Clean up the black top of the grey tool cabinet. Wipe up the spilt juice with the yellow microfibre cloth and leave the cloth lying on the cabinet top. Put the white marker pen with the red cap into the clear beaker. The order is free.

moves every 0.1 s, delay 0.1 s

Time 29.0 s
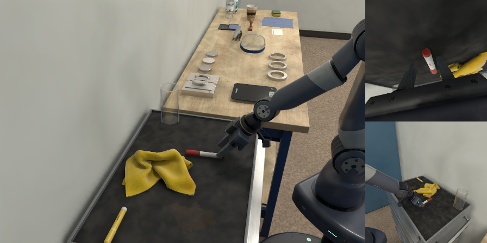C535 R530686467442581510484501401046e617576444

R499504497499500500495
R500505497
R500505498500500500493
R500504498
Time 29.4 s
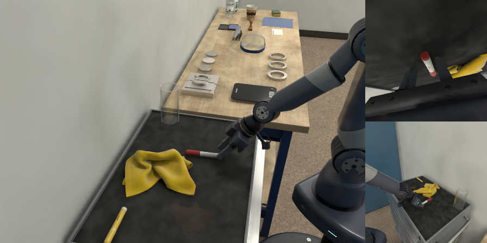C535 R530688466442581509484500401038e615576444

R500505499
R500505500
R500505500500500500496
R500505500
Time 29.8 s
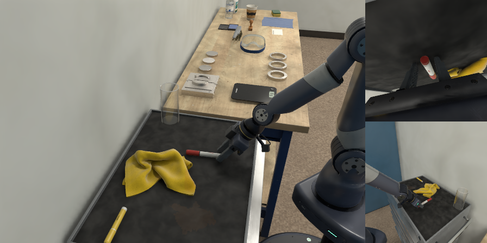C535 R529690466442581509484500401034e613576445

R500500500
hold
hold
hold
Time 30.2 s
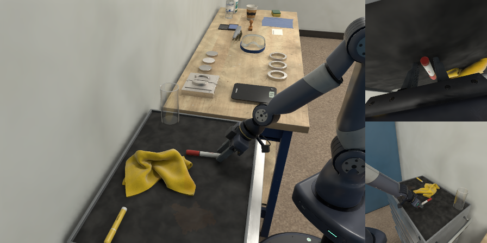C535 R530690466442581509484500401034e613576445

R500500500500500500503
R500500500500500500503
R500500500500500500503
R500500500500500500503
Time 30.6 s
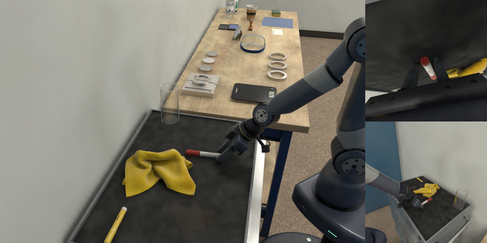C535 R530690466442581509484500401034e613576445

R500499500500500500492
hold
R500500500500500500492
R500500500500500500492
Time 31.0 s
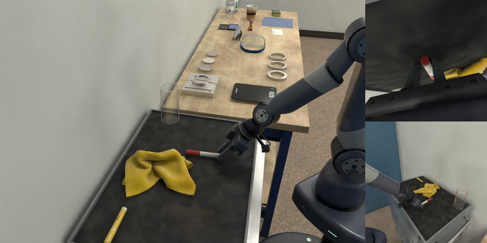C535 R530690466442581509484500401022e613576445

R500500500499500500492
R500499500499500500492
hold
hold
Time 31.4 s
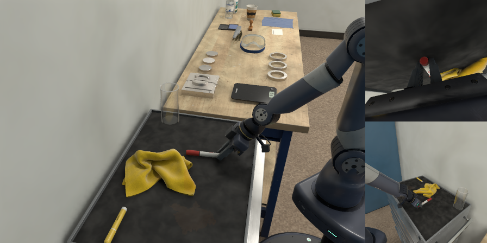C535 R530690466442581509484499401016e613576445

R500500501500500500493
hold
R500500500
hold
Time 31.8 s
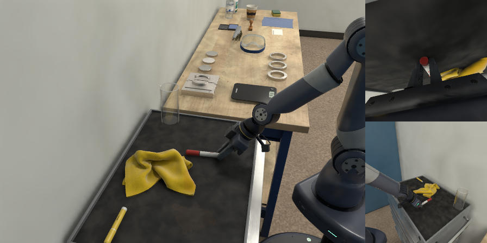C535 R530690466442581509484499401016e613576445

hold
R500498500
R499489500
R499477500
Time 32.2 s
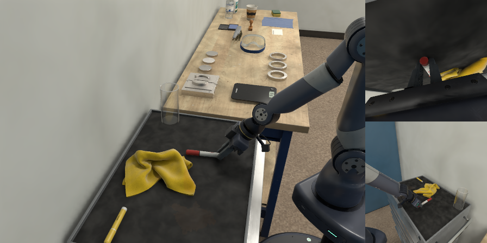C535 R529689466442581509484499401016e613576445

R499465502501499500500
R497456505503498500500
R494452509508494498500
R493452511513489495500
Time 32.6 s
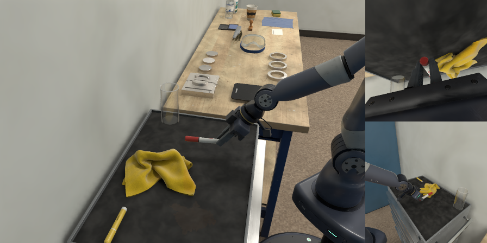C535 R528673467442581510487503401016e625575441

R492453512518485493500
R493455512522482492500
R493458511523481491500
R492461511522480490500
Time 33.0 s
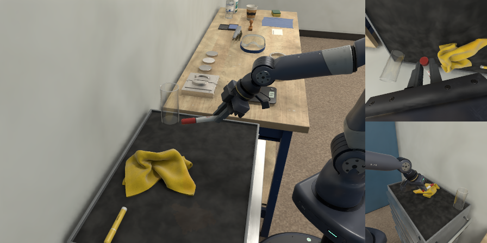C535 R525652473448583521513531406016e632575439

R491464514521480490500
R489466516521480489500
R487469518521481487500
R485472521521481487500
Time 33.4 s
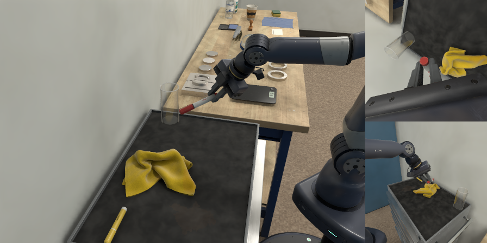C535 R521636479454583532546553429016e629575440

R483475525520480486500
R481478527520481485500
R479481529520481485500
R477484530519481484500
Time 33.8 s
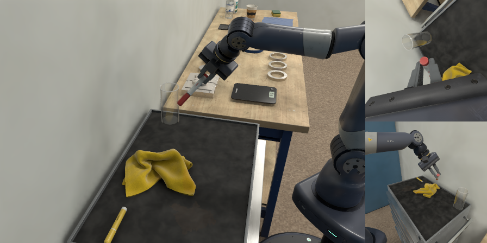C535 R513626490462581545575555465016e619576443

R476486533518481483500
R475487534518481482500
R476489533518482482500
R475492533517483481500
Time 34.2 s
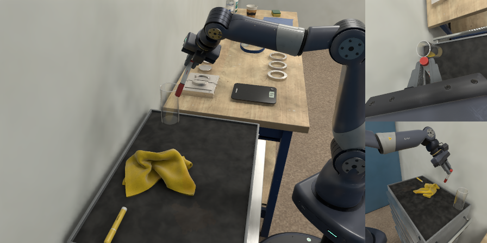C535 R503620505469577556593536503016e603579447

R474496534516484482500
R473498535514486484500
R474500535510490488500
R476503531506494492500
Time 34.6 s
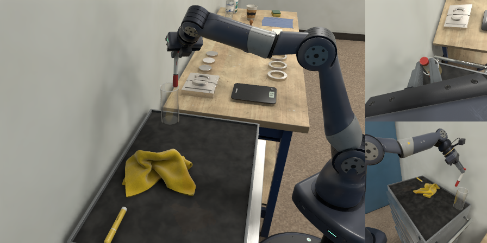C535 R491618520475571566595507529016e587586454

R483503522504496496500
R490502513
R496499505
hold
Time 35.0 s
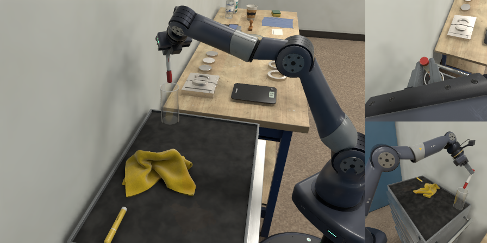C535 R484619529476570567594500534016e576594460

hold
hold
hold
hold
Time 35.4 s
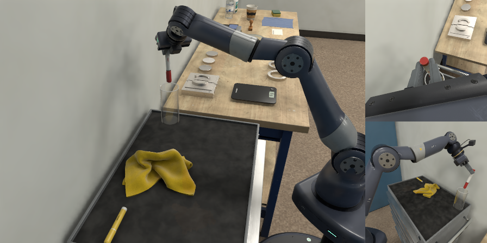C535 R484619529476570568594500534016e575594460

R502499499
hold
hold
R501499500
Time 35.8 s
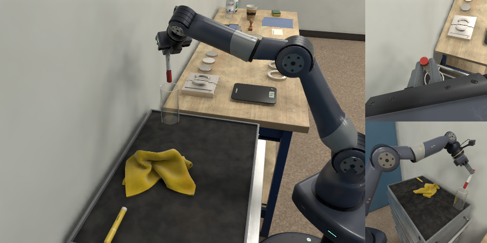C535 R484619529476570568594500534016e576594460

hold
R501501500
R501509498499500500500
R501518497498500499500
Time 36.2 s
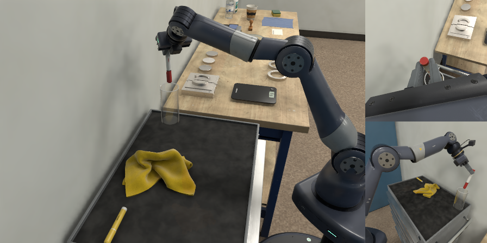C535 R484620529476570567594500534016e576594460

R501526496498501499500
R501531495497501499500
R500532496497500499500
R501529498496500499500
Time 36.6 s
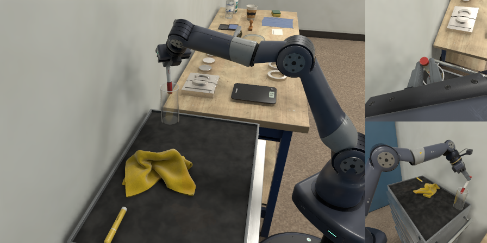C535 R484634527478573565594500533016e576594459

R501529499495500498500
R501529499495500498500
R501526499496500499500
R502524499
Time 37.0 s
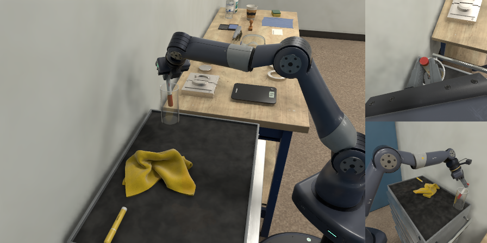C535 R484647527480578559594500533016e574595461

R501520499499500500500
R501516499499500499500
R501511500
R501509500
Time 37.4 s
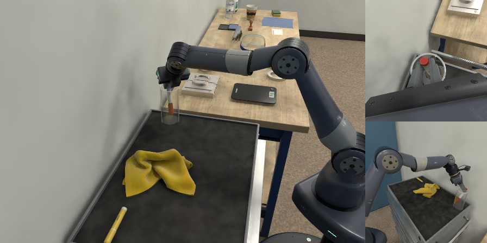C535 R484654527480579558595500533016e573596462

R501507500
R501506499
hold
hold
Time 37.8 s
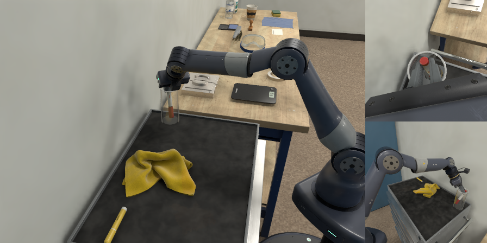C535 R484657527480579558594500533016e573597462

R501499500
hold
hold
hold
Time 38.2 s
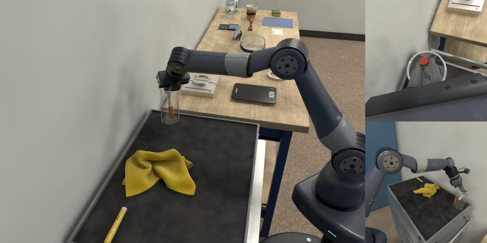C535 R484657527480579558594500533016e573597462

R501499500500500500515
R501499500500500500506
hold
hold
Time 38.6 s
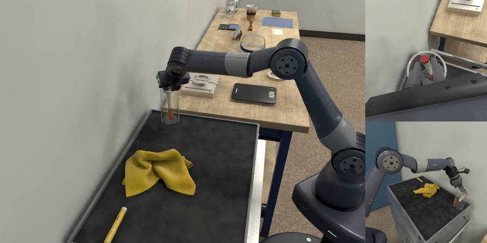C535 R484657527480579558594500533022e573597462

R501494498
R501485497
R502475496
R503470496
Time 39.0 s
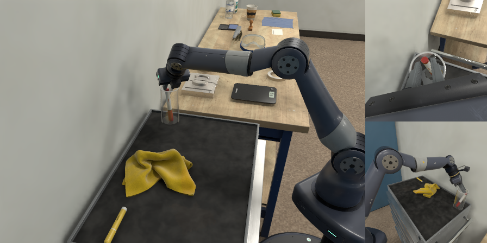C535 R484653526480579558594500533022e573596461

R504465493500500500505
R505463487
R509466476500500501537
R514473463
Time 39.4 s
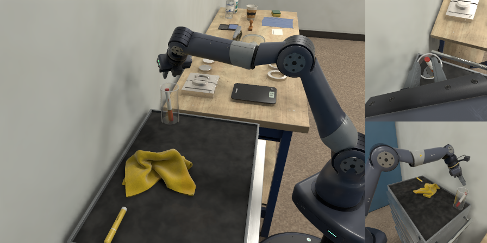C535 R486638522480579558594500533031e576594459

R516481459500500500540
R514486462500500499540
R511489470500500499540
R508493480499500500537
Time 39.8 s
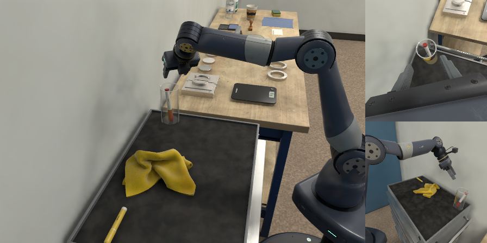C535 R492630505480579558594500533067e585587451

R505496489
R502498496500500500500
hold
hold
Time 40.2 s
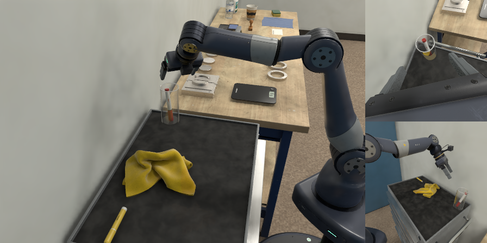C535 R493628501480579558594500533099e587585449

R501500500
hold
hold
hold
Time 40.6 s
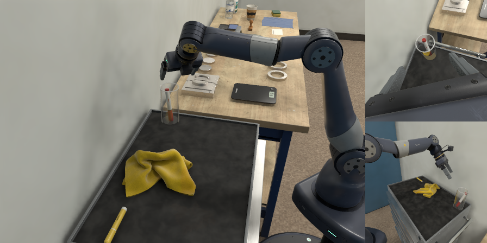C535 R493629501480579558594500533099e587585449

hold
hold
hold
hold
